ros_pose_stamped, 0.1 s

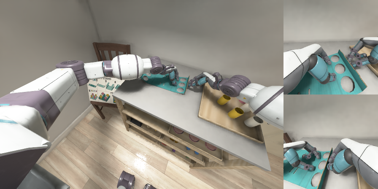R 788 -119 885, 4 64 -77, 100 -6 0, 0, tips 21 46 153, 24 71 155, 9 54 93. L 800 -22 862, -6 -59 -80, -100 10 0, 23, tips 23 -28 153, 22 -88 155, 9 -55 93. Base. Head 22 52. Camera 206 28 1376, 57 23 -79, 38 -93 0
right_pose: {position: {x: 0.7878, y: -0.1193, z: 0.8853}, orientation: {x: -0.685, y: -0.644, z: -0.246, w: 0.235}}
right_gripper: {position: 0.0000}
right_thumb: {thumb_x: 0.0213, thumb_y: 0.0456, thumb_z: 0.1530}
right_index: {index_x: 0.0243, index_y: 0.0706, index_z: 0.1550}
right_middle: {middle_x: 0.0085, middle_y: 0.0543, middle_z: 0.0931}
left_pose: {position: {x: 0.8000, y: -0.0217, z: 0.8622}, orientation: {x: 0.637, y: -0.704, z: 0.211, w: 0.232}}
left_gripper: {position: 0.0227}
left_thumb: {thumb_x: 0.0229, thumb_y: -0.0281, thumb_z: 0.1533}
left_index: {index_x: 0.0221, index_y: -0.0878, index_z: 0.1548}
left_middle: {middle_x: 0.0087, middle_y: -0.0546, middle_z: 0.0928}
base: {forward: 0.0000, left: 0.0000, turn_left: 0.000}
head: {pan: 0.385, tilt: 0.909}

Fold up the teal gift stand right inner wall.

right_pose: {position: {x: 0.7898, y: -0.0966, z: 0.9062}, orientation: {x: -0.684, y: -0.645, z: -0.246, w: 0.236}}
right_thumb: {thumb_x: 0.0214, thumb_y: 0.0454, thumb_z: 0.1530}
right_index: {index_x: 0.0244, index_y: 0.0707, index_z: 0.1549}
right_middle: {middle_x: 0.0085, middle_y: 0.0548, middle_z: 0.0926}
left_pose: {position: {x: 0.7994, y: -0.0217, z: 0.8489}, orientation: {x: 0.639, y: -0.705, z: 0.207, w: 0.230}}
left_gripper: {position: 0.0231}
left_thumb: {thumb_x: 0.0125, thumb_y: -0.0271, thumb_z: 0.1527}
left_index: {index_x: 0.0208, index_y: -0.0862, index_z: 0.1542}
left_middle: {middle_x: 0.0087, middle_y: -0.0546, middle_z: 0.0929}
base: {forward: 0.0000, left: 0.0001, turn_left: 0.001}
head: {pan: 0.383, tilt: 0.907}
